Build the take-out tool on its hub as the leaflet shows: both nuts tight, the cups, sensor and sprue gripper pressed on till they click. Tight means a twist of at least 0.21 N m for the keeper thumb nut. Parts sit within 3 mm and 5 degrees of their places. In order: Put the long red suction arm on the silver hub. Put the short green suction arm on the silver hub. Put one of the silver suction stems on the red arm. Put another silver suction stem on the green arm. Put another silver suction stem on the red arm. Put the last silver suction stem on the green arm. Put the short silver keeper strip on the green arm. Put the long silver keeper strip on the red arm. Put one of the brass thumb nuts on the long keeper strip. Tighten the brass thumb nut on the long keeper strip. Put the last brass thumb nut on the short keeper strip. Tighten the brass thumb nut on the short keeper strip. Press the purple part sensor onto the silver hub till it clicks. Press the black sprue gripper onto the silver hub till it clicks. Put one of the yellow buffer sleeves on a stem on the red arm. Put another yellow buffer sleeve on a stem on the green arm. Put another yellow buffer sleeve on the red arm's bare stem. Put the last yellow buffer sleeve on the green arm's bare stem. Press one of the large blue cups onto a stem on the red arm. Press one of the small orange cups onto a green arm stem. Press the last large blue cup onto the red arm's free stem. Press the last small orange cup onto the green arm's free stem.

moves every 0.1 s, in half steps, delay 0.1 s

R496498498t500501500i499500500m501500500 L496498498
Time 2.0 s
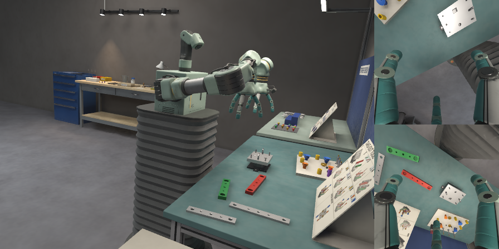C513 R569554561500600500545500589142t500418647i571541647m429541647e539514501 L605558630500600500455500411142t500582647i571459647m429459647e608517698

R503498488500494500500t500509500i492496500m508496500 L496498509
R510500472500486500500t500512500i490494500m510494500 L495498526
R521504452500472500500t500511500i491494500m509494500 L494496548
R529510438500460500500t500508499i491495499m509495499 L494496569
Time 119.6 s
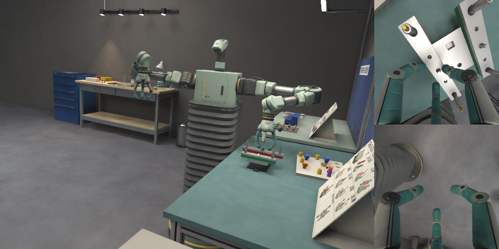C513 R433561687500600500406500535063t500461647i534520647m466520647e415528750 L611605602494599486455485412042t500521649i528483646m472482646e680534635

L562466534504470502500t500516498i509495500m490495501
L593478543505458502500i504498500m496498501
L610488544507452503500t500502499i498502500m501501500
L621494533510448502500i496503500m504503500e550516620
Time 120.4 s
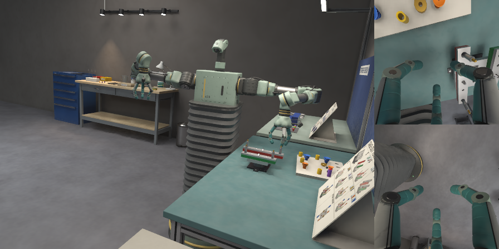C513 R434561687500600500406500535063t500461647i534520647m466520647e415528750 L637600610496599490493490401064t500540647i535480647m465480647e692536662

L616502450510446498500
L607510435510448498500
L597520429510450498500
L576534435508456497500
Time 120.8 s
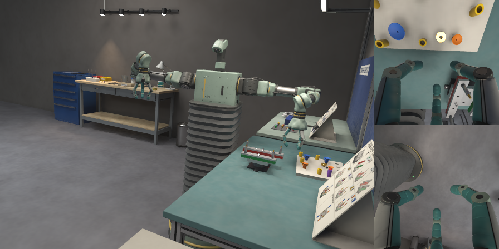C513 R434561687500600500406500535063t500461647i534520647m466520647e415528750 L653600604498600495518495402063t500540647i534480647m466480647e693537666

L555546450508464497500
L533548471503476497500
L515542485
L506526496
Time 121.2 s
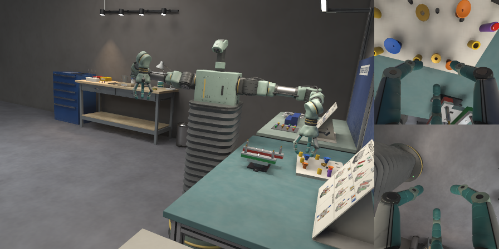C513 R434561687500600500406500535063t500461647i534520647m466520647e415528750 L666607594500600500541500409063t500540647i534480647m466480647e691536659

hold
L501502503500500500500
hold
L499498502
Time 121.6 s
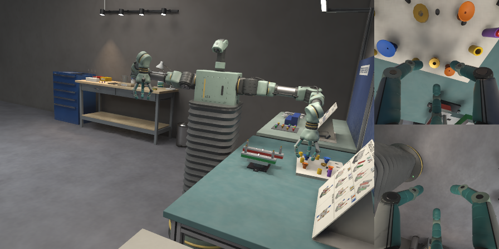C513 R434561687500600500406500535063t500461647i534520647m466520647e415528750 L666610593500600500543500410063t500540647i534480647m466480647e691536658

hold
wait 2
L504510506t500495500i496502500m504503500
L507522510
L506538511t500495500i496502500m504503500
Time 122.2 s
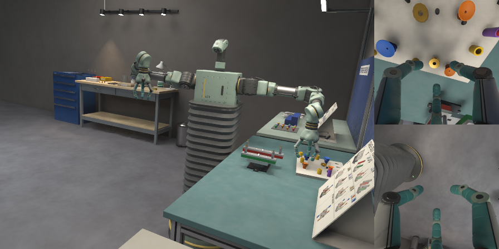C513 R434561687500600500406500535063t500461647i534520647m466520647e415528750 L666611594500600500543500410059t500537647i533481647m468481647e691536657

L505544509t500496500i496502500m504502500
L502542505t500495499i494503499m506503499
L501534503t500498500i498501500m502501500
L501522503t500495499i495503499m506503499
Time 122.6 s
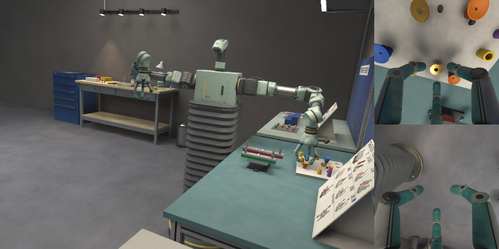C513 R434561687500600500406500535063t500461647i534520647m466520647e415528750 L667617595500600500543500410049t500532646i528483646m472484646e691536657

Lt500501500i501500500m499499500
hold
Li502499501
hold
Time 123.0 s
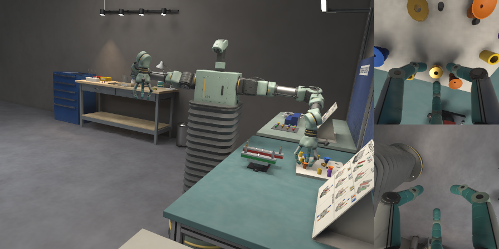C513 R434561687500600500406500535063t500461647i534520647m466520647e415528750 L667620595500600500543500410047t500531646i527484646m473485646e690536656

hold
Lt500493500i493504500m507504500
L501500503t500489501i489506500m510506501
Lt500489501i489506500
L501502503t500498499i495503498m504502498
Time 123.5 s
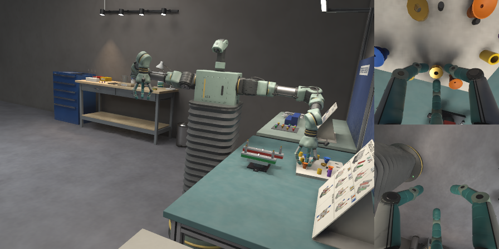C513 R434561687500600500406500535063t500461647i534520647m466520647e415528750 L667620595500600500543500410033t500524647i521488647m479488647e690536656

Lt500491496i487508494m512507494
L499498502t500492496i489507494m510506494
L499482502t500489496i487508494m512507495
L499460502500498500500t500486494i484510491m516509492e501506512
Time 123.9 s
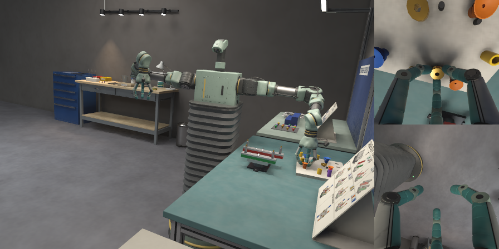C513 R434561687500600500406500535063t500461647i534520647m466520647e415528750 L667621595500600500543500410025t500521646i517490646m482490645e690536656

L497434503500490500500
L489416504500478500500
L473410506500466500500t500487494m515508492
L456412507500456500500i486510492
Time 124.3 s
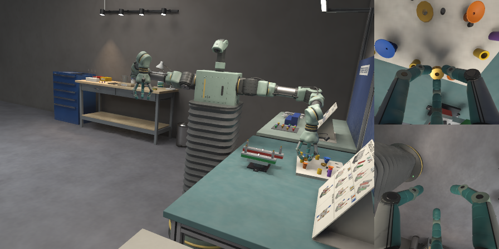C513 R434561687500600500406500535063t500461647i534520647m466520647e415528750 L667613595500600500547500412024t500521646i516490646m483491645e691536658

L435424509500450500500t500486493i484511490m517509491
L422434509500448500500t500484492i481513488m519511489
L412448512500448500500t500482492i479514487m521512488
L407456512500448500500t500482491m521512487
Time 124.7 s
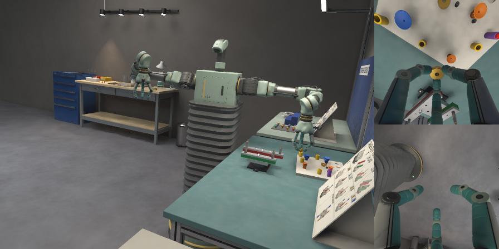C513 R434561687500600500406500535063t500461647i534520647m466520647e415528750 L657600596500600500569500428024t500520645i516490645m483490645e691536658

L403466512500446500500
L400472513500446500500
L399478512500446500500
L398482514500448500500
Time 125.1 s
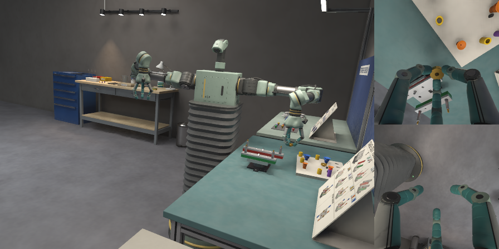C513 R434561687500600500406500535063t500461647i534520647m466520647e415528750 L642595597501600500587499450023t500520645i516490645m483491645e688534651

L398486514499448502500
L398490514501446503500
L398494514501446503500e453480427
L400498513502446501500e449482423
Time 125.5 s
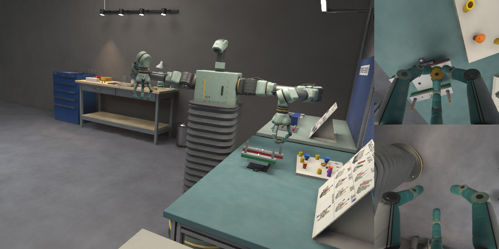C513 R433561687500600500406500535063t500461647i534520647m466520647e415528750 L626593599500600500597500476023t500520645i516490645m483491645e684532642

L409510513500452500500i480515487m520512488e452482431
L425522511500460500500e455494439
L450528509499472502500
L474528504t500485493i483513490m517510491
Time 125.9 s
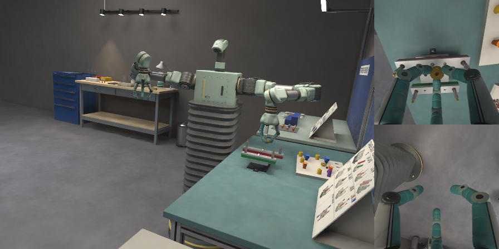C513 R433561687500600500406500535063t500461647i534520647m466520647e415528750 L613595601501600501600499501023t500520645i517491645m483491645e676530631

L492522503499494502500t500488495i487510493m513508494
hold
hold
hold
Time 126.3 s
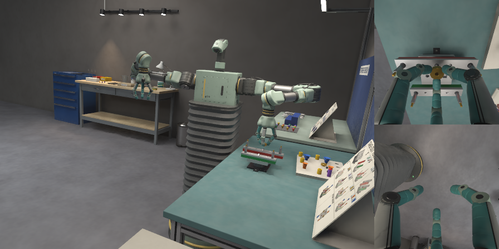C513 R434561687500600500406500535063t500461647i534520647m466520647e415528750 L610599601500600500600500505024t500521646i517491646m483490646e674531628

hold
L499500502
L501502503t500488495i488510493m512508494
L500506504
L500510504
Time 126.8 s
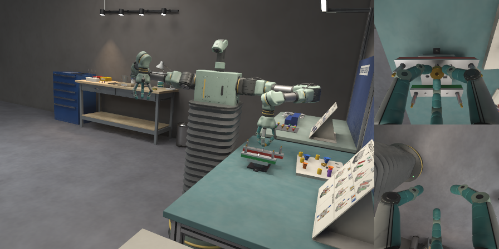C513 R433561687500600500406500535063t500461647i534520647m466520647e415528750 L610599601500600500600500505024t500521646i517491646m483491646e674531628

L501512503501500503500
L501512503
L502512501
L501512503m511508494
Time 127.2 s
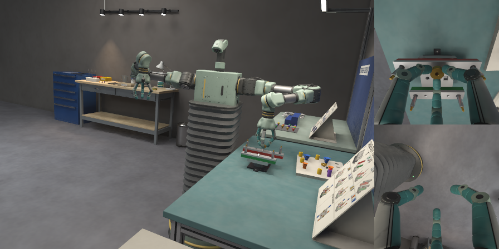C513 R433561687500600500406500535063t500461647i534520647m466520647e415528750 L610601601499600501600501505024t500521646i517491646m483491646e674532628

L501512503i489510493
L501508503
hold
Lt500487493i487510492m514509492
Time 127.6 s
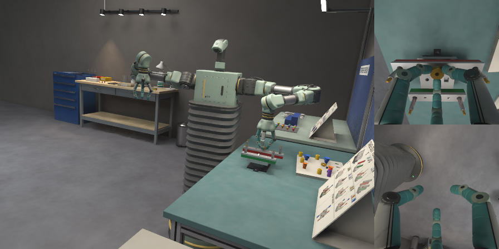C513 R433561687500600500406500535063t500461647i534520647m466520647e415528750 L610603601499600501600501505024t500521646i517491645m482491646e674532628

Lt500485493i484511491m516511491
Lt500483491i482513489m519512489
Lt500482491i481513488m520513488
L501500503
L501500503498502499500i481514488
L499500502499506497500
L499500502499518497500
L499500502501538498500
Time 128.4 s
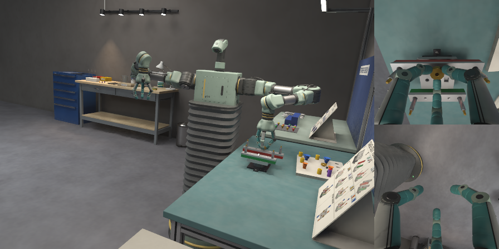C513 R433561687500600500406500535063t500461647i534520647m466520647e415528750 L610604601500600500600500504023t500521645i516491645m482491646e674532628

L501498503500572500500
L501498503500608500500
L501498503500632500500
L502500501500646500500t500484492i485512490m518510490e495488496
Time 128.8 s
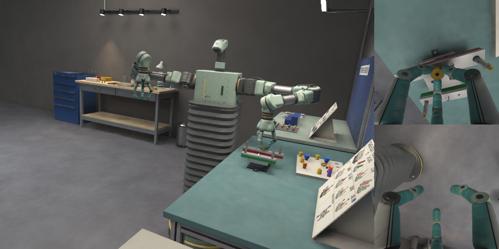C513 R433561687500600500406500535063t500461647i534520647m466520647e415528750 L610604601500600500594500466023t500521645i516491645m482492646e674532628

L500500500500650500500t500486494i488511493m515508492
L500498500500652500500t500484493i485512491m518509491
L499498502500652500500t500482491i482513488m520511488
L499498502500650500500t500481490i480514487m520512488
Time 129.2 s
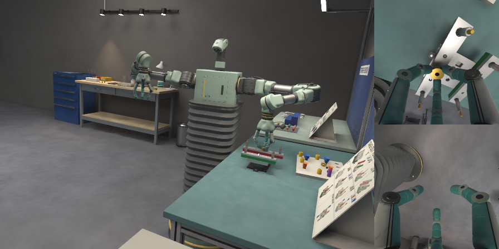C513 R434561687500600500406500535063t500461647i534520647m466520647e415527750 L610604601500600500542500409024t500521646i517492645m483491645e674530627

Re499500497 L499498502500650500500e495486496
L499498502500652500500
L499498502500652500500
L499498502500652500500
